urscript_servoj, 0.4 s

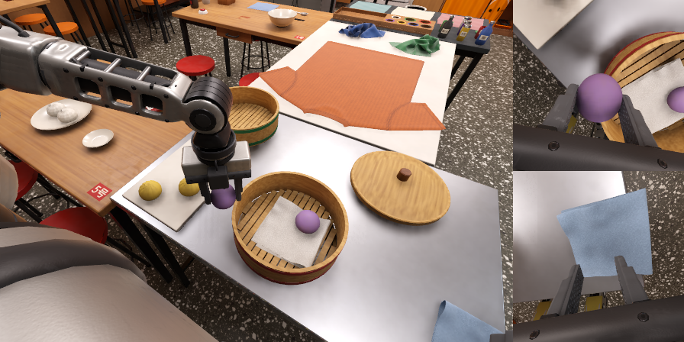R joints 81 72 -105 121 -100 63 53, 343 -261 876, 2 17 -99, -6 -98 -17, 40. L joints 92 69 -110 130 79 -76 -77, 321 254 921, 0 0 -100, 64 -77 0, 50. Torso joints 451. Base. Head 32 48. Camera 107 42 1322, 57 35 -74, 53 -85 0
servoj([1.4063, 1.2509, -1.8402, 2.1102, -1.7422, 1.0941, 0.9306]) # right
rq_move(162) # right
servoj([1.6140, 1.1964, -1.9204, 2.2735, 1.3770, -1.3285, -1.3448]) # left
rq_move(140) # left
set_torso([0.451])
set_base([0.000, 0.000, 0.0000])
set_head([0.5569, 0.8389])

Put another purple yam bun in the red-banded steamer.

servoj([1.4047, 1.2506, -1.8410, 2.1084, -1.7424, 1.0914, 0.9291]) # right
servoj([1.5638, 0.8713, -1.8722, 2.1781, 1.3881, -1.3216, -1.1436]) # left
rq_move(142) # left
set_head([0.5549, 0.8381])
